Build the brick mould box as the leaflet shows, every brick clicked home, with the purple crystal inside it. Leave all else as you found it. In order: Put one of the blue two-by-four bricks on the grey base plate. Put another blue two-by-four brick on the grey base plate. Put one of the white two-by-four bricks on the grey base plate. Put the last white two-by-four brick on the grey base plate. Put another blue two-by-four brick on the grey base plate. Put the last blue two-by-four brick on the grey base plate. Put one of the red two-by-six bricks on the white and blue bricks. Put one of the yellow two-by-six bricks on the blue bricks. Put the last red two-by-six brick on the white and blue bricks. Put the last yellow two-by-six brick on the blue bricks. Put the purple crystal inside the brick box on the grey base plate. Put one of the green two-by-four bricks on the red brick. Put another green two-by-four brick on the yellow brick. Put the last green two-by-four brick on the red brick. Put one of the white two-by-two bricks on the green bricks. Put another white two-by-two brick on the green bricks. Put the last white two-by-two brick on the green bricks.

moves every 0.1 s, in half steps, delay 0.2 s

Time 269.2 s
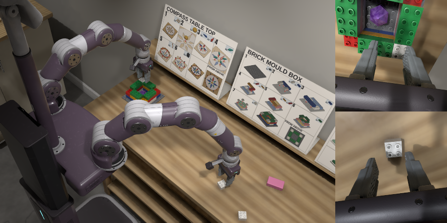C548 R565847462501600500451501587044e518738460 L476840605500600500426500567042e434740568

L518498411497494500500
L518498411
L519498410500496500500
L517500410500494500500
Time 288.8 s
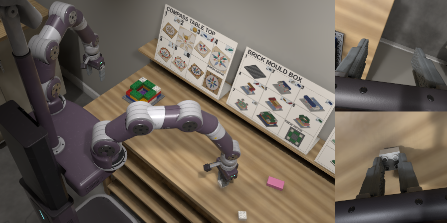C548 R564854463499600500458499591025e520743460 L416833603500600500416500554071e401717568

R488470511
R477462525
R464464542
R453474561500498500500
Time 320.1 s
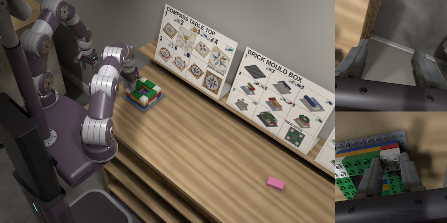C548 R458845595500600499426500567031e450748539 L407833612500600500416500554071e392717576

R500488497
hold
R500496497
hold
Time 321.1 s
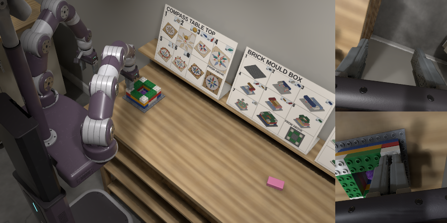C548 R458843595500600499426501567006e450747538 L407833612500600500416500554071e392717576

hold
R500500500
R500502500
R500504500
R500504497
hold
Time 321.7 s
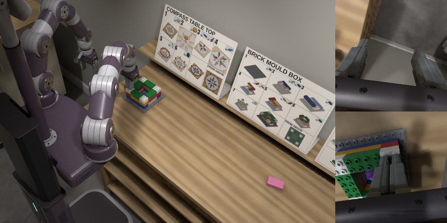C548 R458844595500600499426501567006e450747538 L407833612500600500416500554071e392717576

R500500497
hold
hold
R500500497
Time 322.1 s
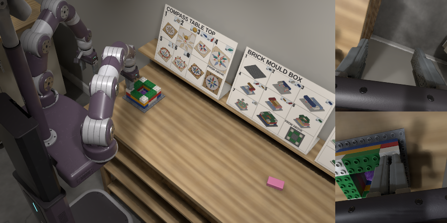C548 R458845595500600499426501567006e450748539 L407833612500600500416500554071e392717576

R500504497
R500510497
R500514497
R500516497
R500512497
R500516497
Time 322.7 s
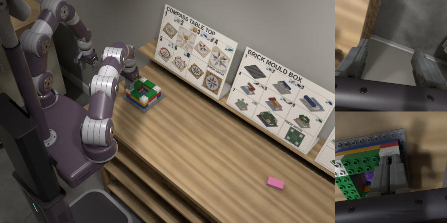C548 R458845595500600499426500567006e450749539 L407833611500600500416500554071e392717576

hold
R500518497
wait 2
R500500497
R500498497
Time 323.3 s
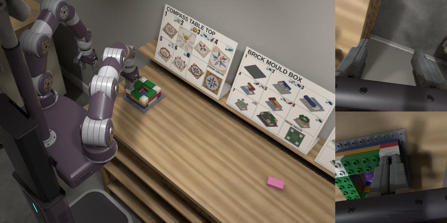C548 R458846595500600500426500567006e450749539 L407833611500600500416500554071e392717577

R500490497
R499484496
R499486496
hold
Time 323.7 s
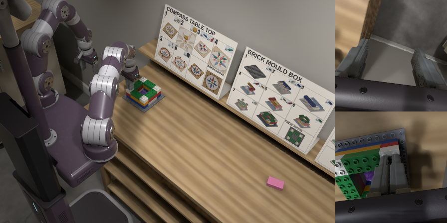C548 R459844595500600499426500567006e450748539 L407833612500600500416500554071e392717576

R500496497
hold
R500496497500500500540
R499480496501500502540
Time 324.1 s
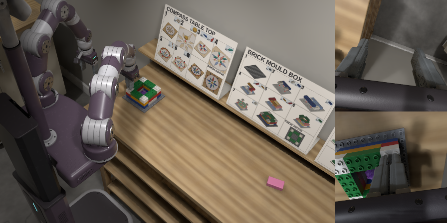C548 R459843595500600499426501567006e450747538 L407833612500600500416500554071e392717576

R500460493501500502540
R506442478502498499540
R512432463502496499536
R515432456500496500500
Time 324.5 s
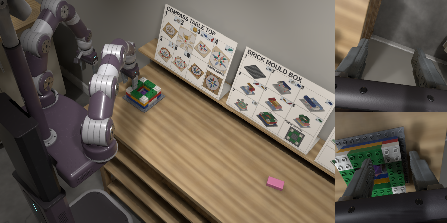C548 R459838594500600500426500567072e450744537 L407833612500600500416500554071e392717576

R516440458498496501500
R515452464
R511464474
R506480485
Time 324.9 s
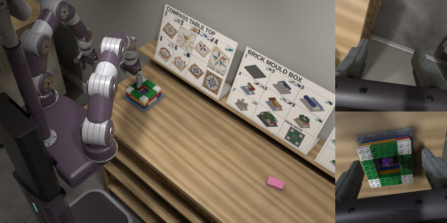C548 R462824586500600501424499564094e452728528 L407833612500600500416501554071e392717576

hold
hold
hold
R508498481
R518498464
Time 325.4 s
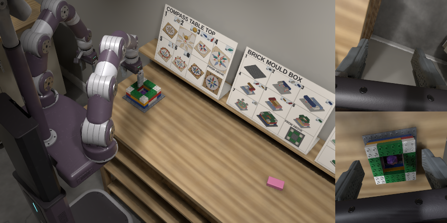C548 R463821584500600500424500564094e452726527 L407833612500600500416500554071e392717576

R528498444502502499500
R534500429500504500500
R541500416500504500500
R547500409500504500500
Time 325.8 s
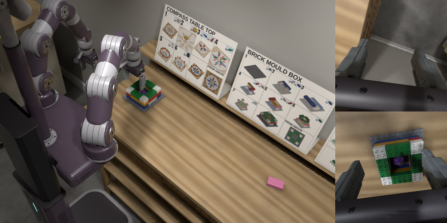C548 R468821576500600501424499565094e455721521 L407833612500600500416501554071e392717576

R547500407499504498500
R547500407497506500500
R546500405
R546500405499504498500
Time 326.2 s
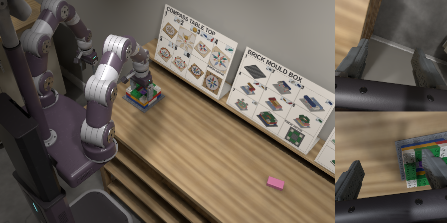C548 R476822560500600501426499567094e458715513 L407833612500600500416501554071e392717576

R546500405499504498500
R549500405497506500500
R547500407497506500500
R545502408499504498500
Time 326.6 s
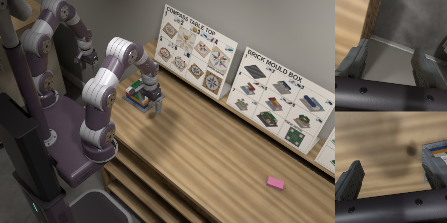C548 R486822540500600501428499570094e463711502 L407833612500600500416501554071e392717576

R544502406499504498500
R544500409499504498500
R538500418497504500500
R534500432496504498500
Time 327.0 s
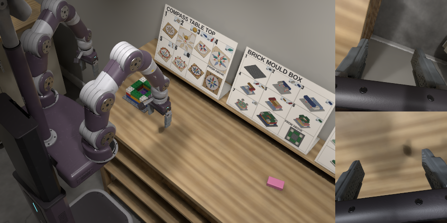C548 R497823521500600501431499572094e468708492 L407833612500600500416501554071e392717576

R527498449
R519498465499502498500
R508498481
R502498493
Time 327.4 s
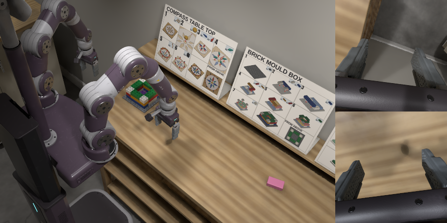C548 R504823507500600501432499574094e472707485 L407833612500600500416500554071e392717576

hold
hold
hold
hold
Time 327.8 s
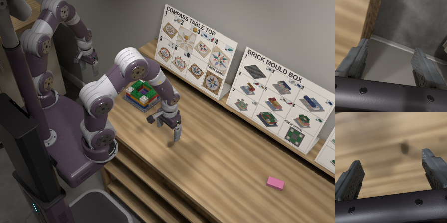C548 R505823505500600500433500574094e472707484 L407833612500600500416500554071e392717576

hold
hold
hold
hold
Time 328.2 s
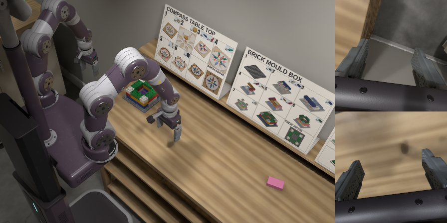C548 R506823505500600500433500574094e472707484 L407833612500600500416500554071e392717576

hold
hold
hold
hold
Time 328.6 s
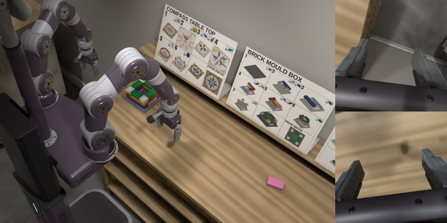C548 R506823505500600500433500574094e472707484 L407833612500600500416500554071e392717576

done
